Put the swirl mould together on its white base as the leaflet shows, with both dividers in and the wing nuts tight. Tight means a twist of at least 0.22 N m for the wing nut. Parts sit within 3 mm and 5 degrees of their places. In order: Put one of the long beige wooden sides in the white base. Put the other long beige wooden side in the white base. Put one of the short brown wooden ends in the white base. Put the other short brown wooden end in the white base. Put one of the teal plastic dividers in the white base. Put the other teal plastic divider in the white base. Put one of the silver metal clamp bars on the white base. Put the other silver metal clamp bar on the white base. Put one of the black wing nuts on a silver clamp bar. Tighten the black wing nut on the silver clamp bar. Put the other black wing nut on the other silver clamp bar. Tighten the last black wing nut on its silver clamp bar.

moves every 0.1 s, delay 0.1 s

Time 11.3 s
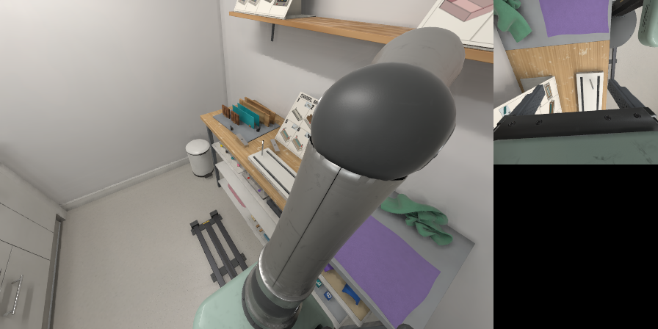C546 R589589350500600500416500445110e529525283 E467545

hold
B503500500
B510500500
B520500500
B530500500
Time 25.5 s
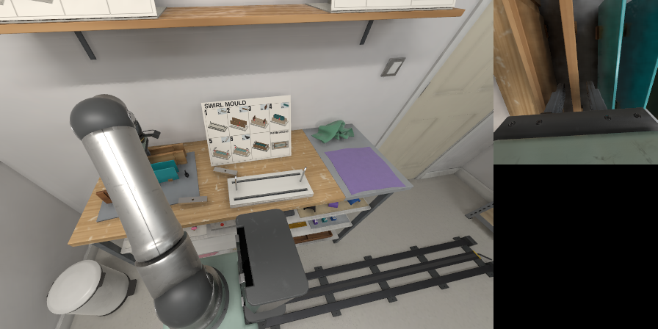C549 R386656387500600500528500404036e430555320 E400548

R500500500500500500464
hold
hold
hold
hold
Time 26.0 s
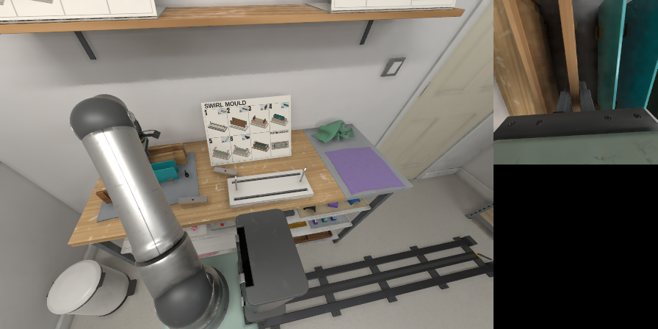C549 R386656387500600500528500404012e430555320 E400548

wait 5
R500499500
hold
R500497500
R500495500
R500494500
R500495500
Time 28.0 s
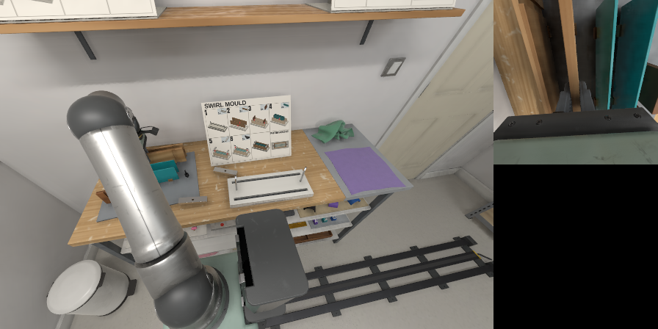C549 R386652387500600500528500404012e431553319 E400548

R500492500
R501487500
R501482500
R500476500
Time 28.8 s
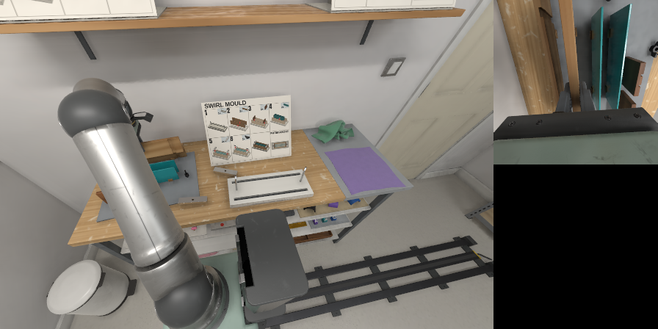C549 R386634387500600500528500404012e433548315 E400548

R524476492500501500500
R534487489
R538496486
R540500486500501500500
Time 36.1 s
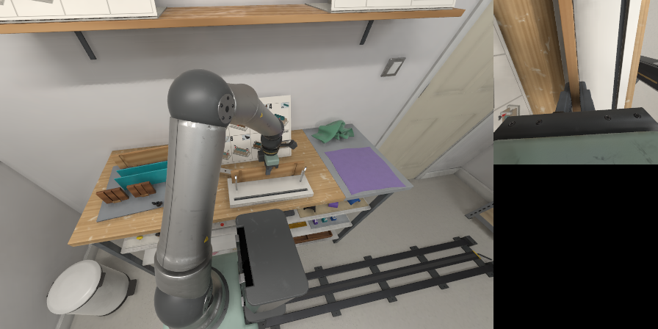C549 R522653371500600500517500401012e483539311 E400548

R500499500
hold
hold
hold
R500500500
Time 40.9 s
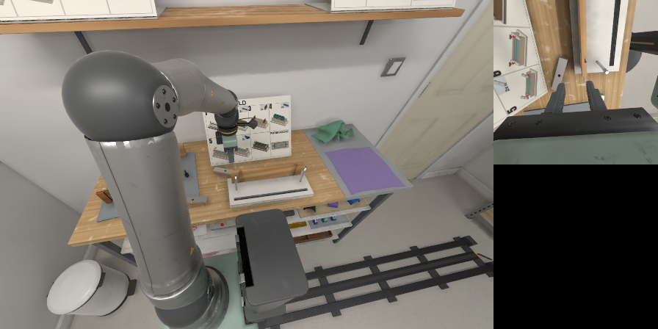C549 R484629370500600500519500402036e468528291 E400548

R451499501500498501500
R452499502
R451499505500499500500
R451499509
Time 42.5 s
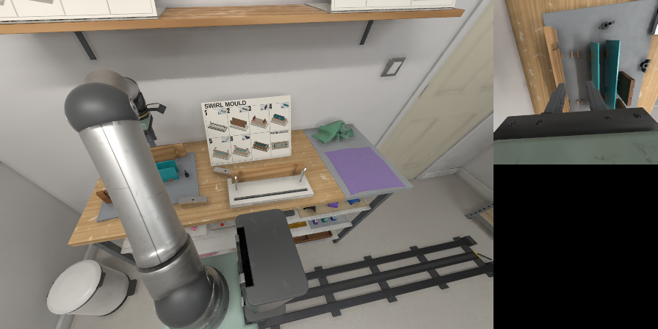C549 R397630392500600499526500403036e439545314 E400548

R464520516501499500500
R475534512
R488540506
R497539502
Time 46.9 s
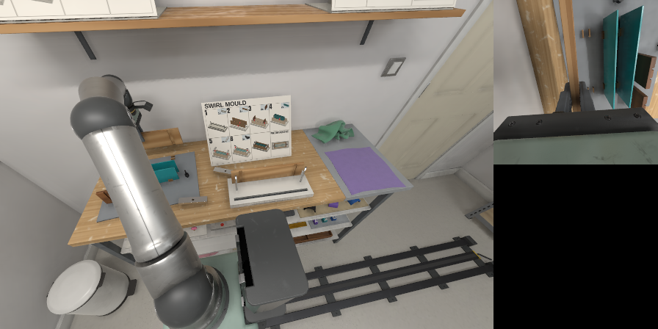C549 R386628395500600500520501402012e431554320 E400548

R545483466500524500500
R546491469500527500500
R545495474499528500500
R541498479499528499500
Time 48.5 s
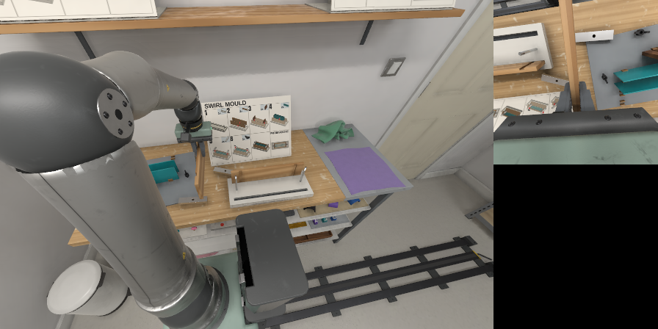C549 R459620362500600500400500492012e461525280 E400548

R541499489500527500500
R543500490500527500500
R545501490500527500500
R544500490499527500500
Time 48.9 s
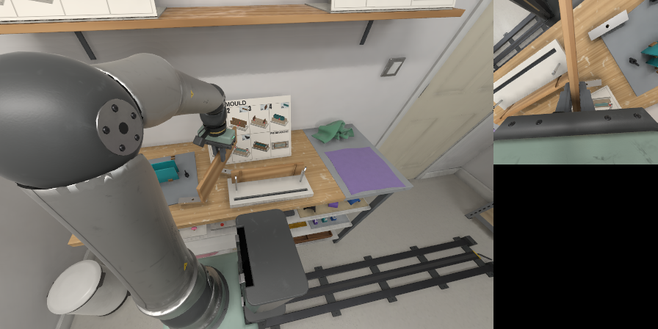C549 R478620358500600501406499534012e466524276 E400548

R542500490499528500500
R542500491500528499500
R543500492500527499500
R544500492500527500500
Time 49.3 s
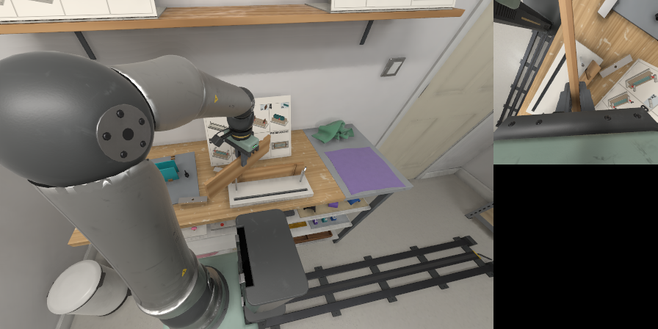C549 R497621354500600500429500571012e468524277 E400548

R544500492500527500500
R543500492500527500500e506503512
R541504493500527499500
R534520494500521499500
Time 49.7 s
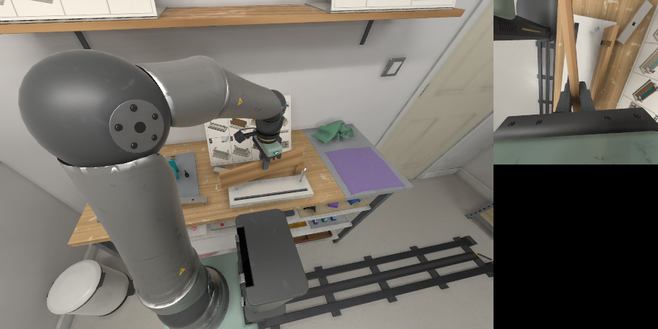C549 R517621351500600500465500594012e470525282 E400548

R523537496500514500500
R510545498500508500500
R501543499
R498536500
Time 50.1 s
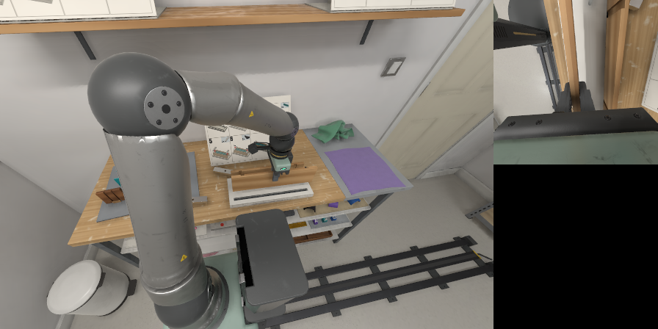C549 R525637349500600500484500599012e471529294 E400548

R499529500
R500519499
R500511500
R500506500
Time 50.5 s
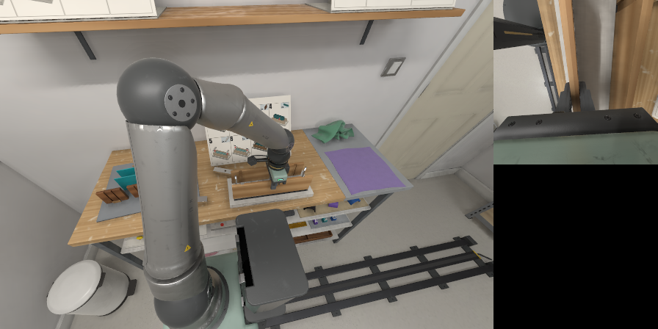C549 R525648349500600500484500599012e472533303 E400548

hold
hold
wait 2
R501500501
R502501501
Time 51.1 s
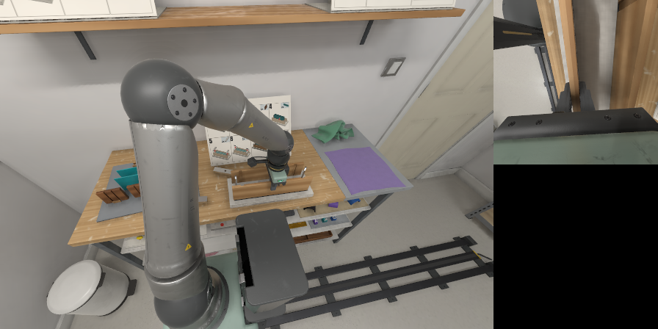C549 R525650349500600500484500599012e472533304 E400548

R502501500
R502500500
R501500500
hold
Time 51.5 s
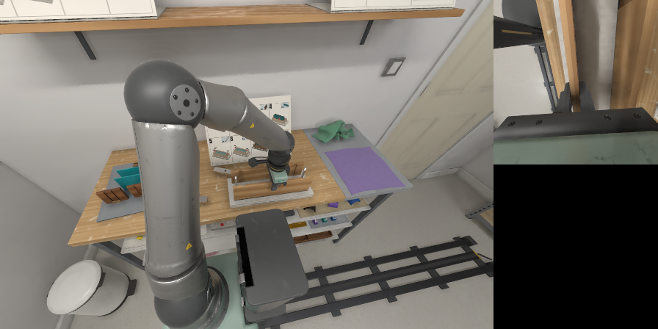C549 R526651349500600500484500599012e473534305 E400548

R500500500
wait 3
R499500500
R499501500
hold
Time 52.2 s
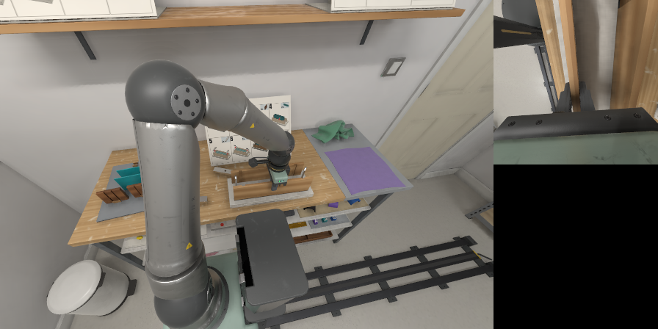C549 R526651349500600500484500599012e473534305 E400548

R500502500
R500503500
R500502500
R500501499
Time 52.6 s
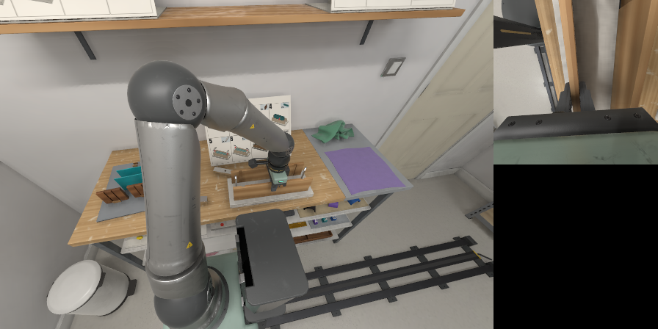C549 R526652349500600500484500599012e473534306 E400548

R500501499
R501501500
R501501500
R501501500
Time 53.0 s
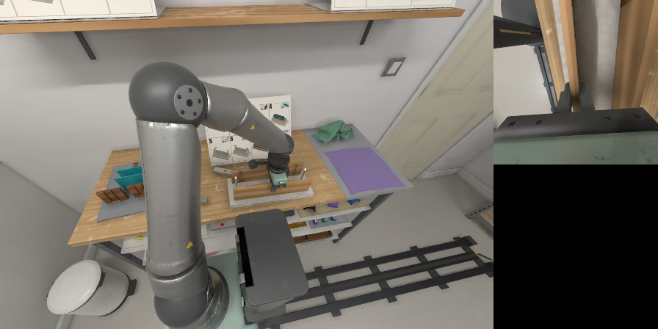C549 R526653349500600500484500599012e473535306 E400548

hold
R500500500500500499500
hold
hold
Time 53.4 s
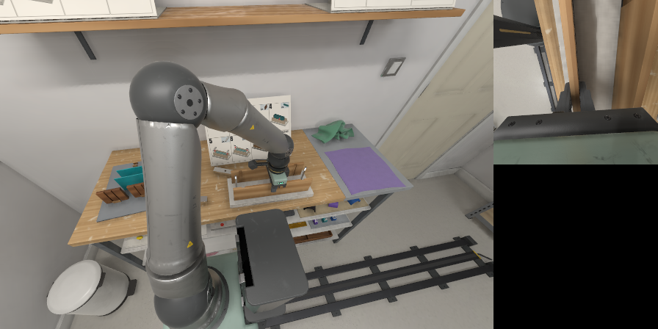C549 R526653349501600500484500599012e473535306 E400548

hold
R500501501
R501502501
R501503500
R501504500
R501505500
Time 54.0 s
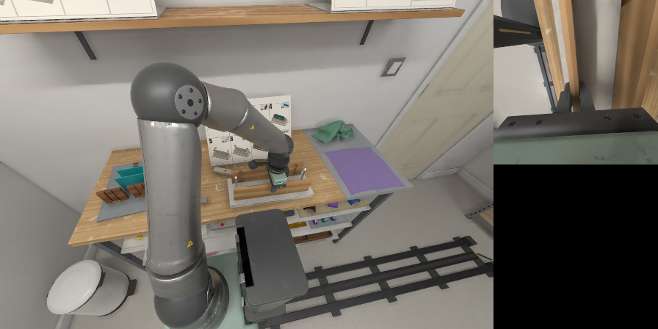C549 R526654350500600500484500599012e474535307 E400548

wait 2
R501503500
R501502500500500500524
R501501500
hold
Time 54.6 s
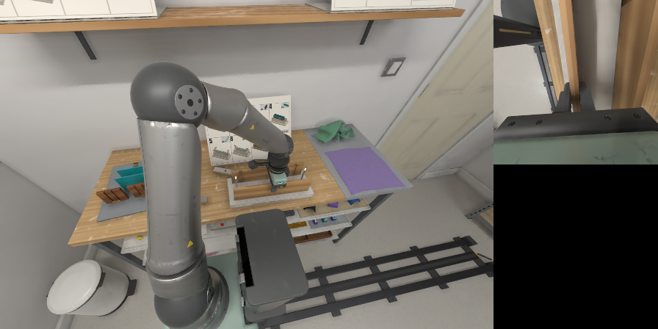C549 R526654349501600500484500599026e473535307 E400548

hold
hold
hold
hold
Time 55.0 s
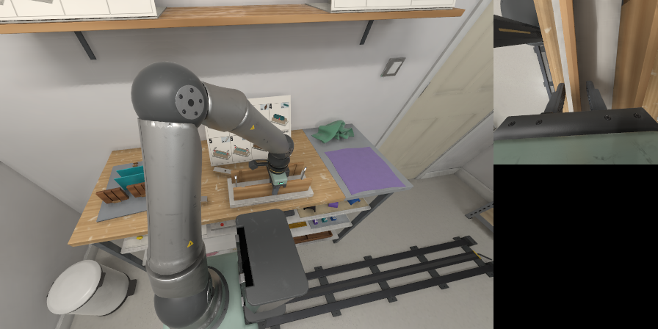C549 R526654349500600500484500599036e473535307 E400548

R500496500
R500491500
R499484500
R499477500
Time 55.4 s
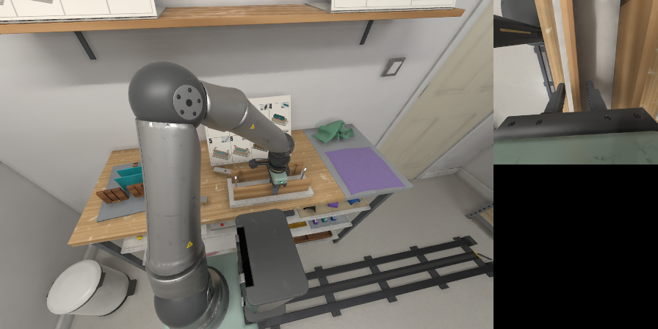C549 R526652349500600500484500599036e473534306 E400548

R500468500
R498463500
R489463500
R478466501500499500500
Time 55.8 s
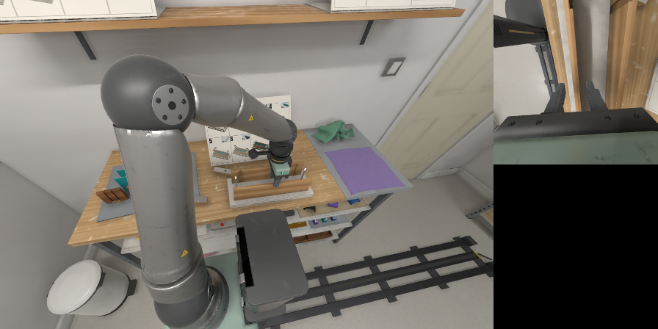C549 R526640349501600500484500599036e471530297 E400548

R466478503
R455492505500499501500
R451499506
R452500505499499500500
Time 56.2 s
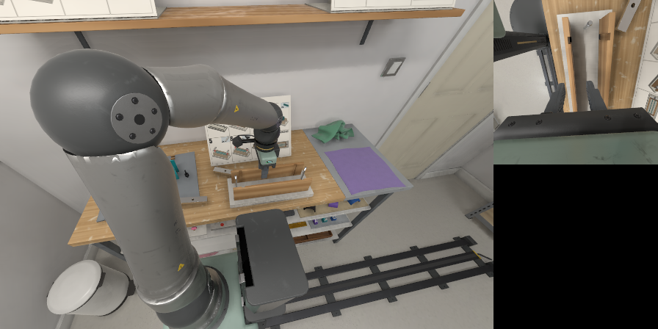C549 R511628351500600501482499598036e468526284 E400548

R453500505500498500500
R453501505500498500500
R452500504
R451500504500499501500
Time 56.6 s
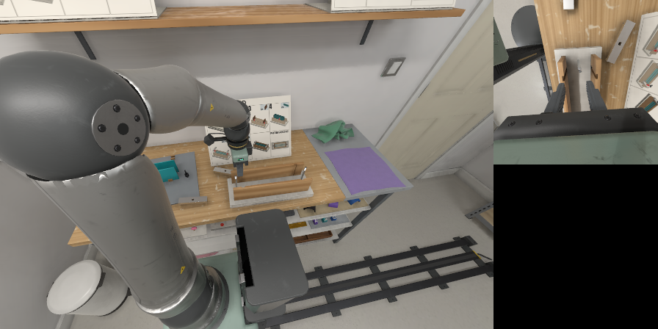C549 R490628353501600500480500598036e466524278 E400548

R451499504500498501500
R451500503
R451501503500499500500
R452501502
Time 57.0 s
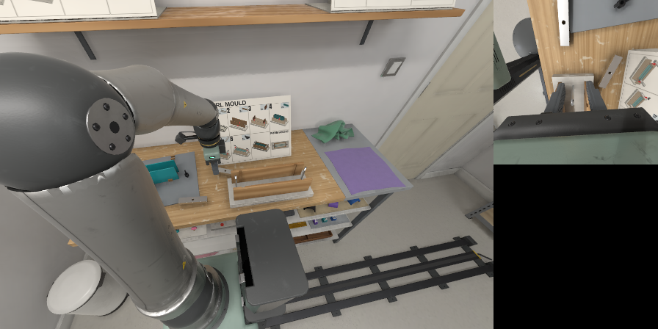C549 R468628354500600500478500598036e463524276 E400548

R452501501500499501500
R452501500500498501500
R453501499
R452501499500499500500e490502506
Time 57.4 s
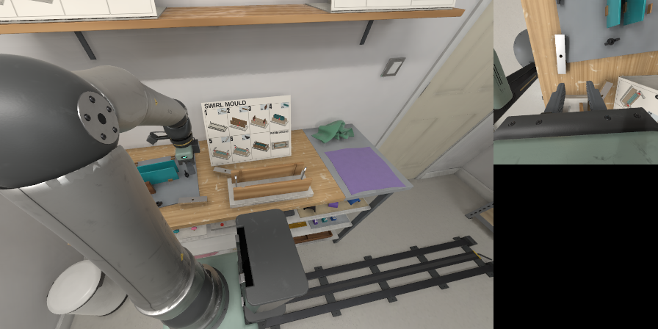C549 R446629354500600500476500597036e459525277 E400548

R451501500
R452502500500499501500
R450503498500498501500
R451503498
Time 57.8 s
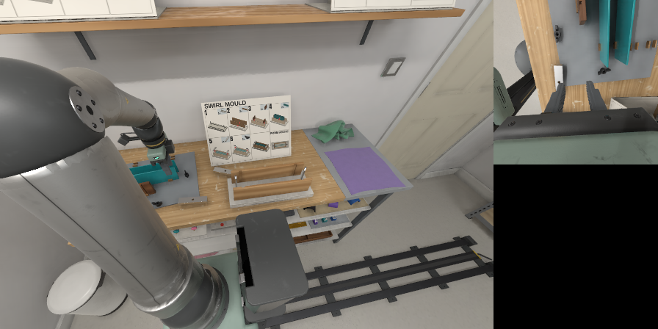C549 R427629354501600500475500597036e452526280 E400548

R452503498500499500500
R454506499
R461519499500499500500
R470533499
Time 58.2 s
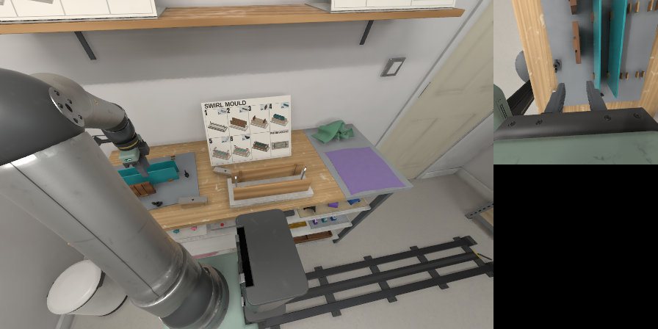C549 R403631353501600500473500596036e442529284 E400548

R484538499
R495538499501499501500
R500532499
R500525499
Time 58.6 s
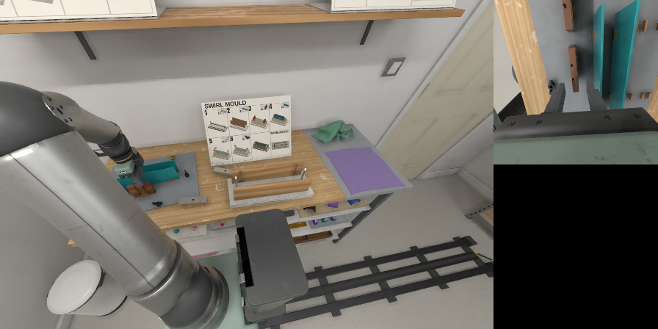C549 R394647352501600500472500596036e432535290 E400548

R501517500
R501511500
R501506500
hold
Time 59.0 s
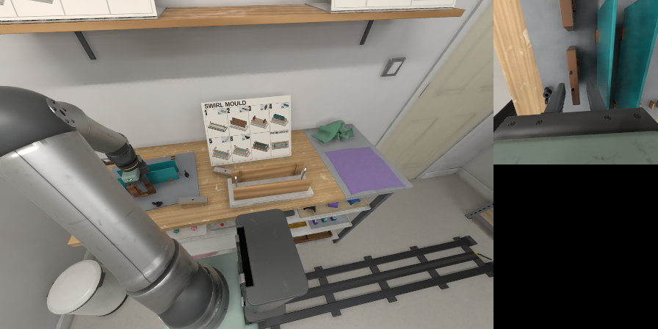C549 R395655352500600500472500596036e429537292 E400548

hold
hold
R500500500500500500464
hold
hold
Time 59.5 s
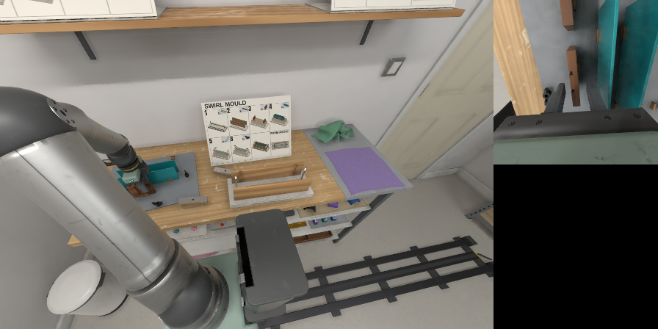C549 R395656352500600500472500596036e429537293 E400548

hold
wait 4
R500499500
hold
R499498500
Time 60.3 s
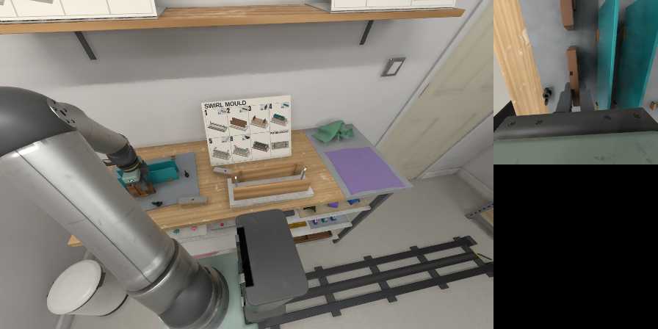C549 R395656352500600500472500596011e429537293 E400548

R499496500
R500495500
R501495500
R500494500
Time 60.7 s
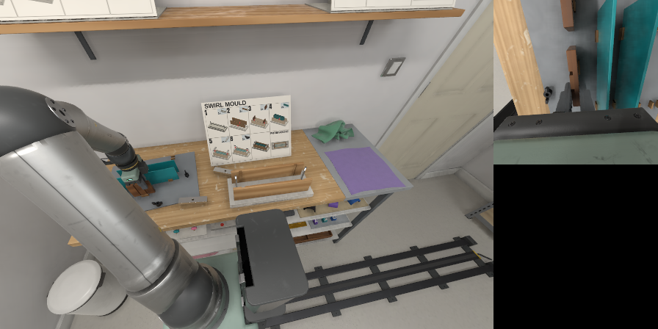C549 R395654352500600500472500596011e430537292 E400548

R500494499
R500495499
R500496500
hold
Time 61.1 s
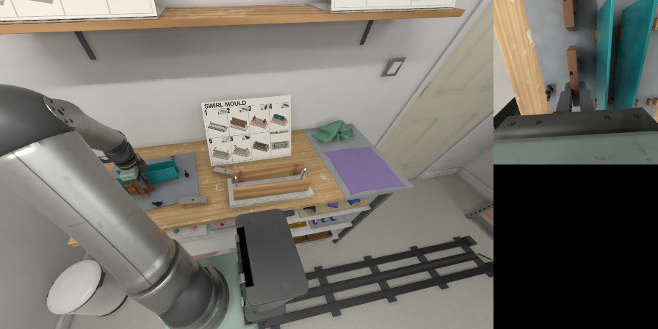C549 R395652351500600501472500596011e431536291 E400548

hold
hold
R500495500
R500490500
R500483501
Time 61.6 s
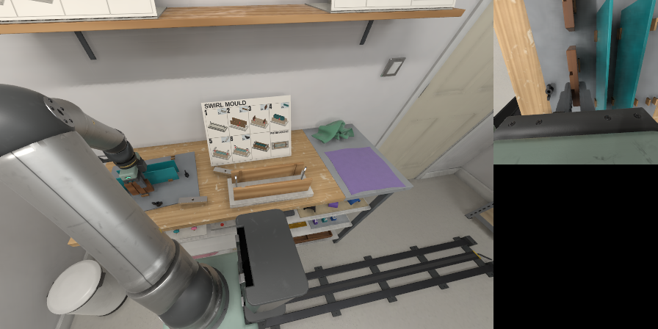C549 R395651352500600500472500596011e431535290 E400548

R501476501
R501466500
R504460500499499500500
R513459501499495500500
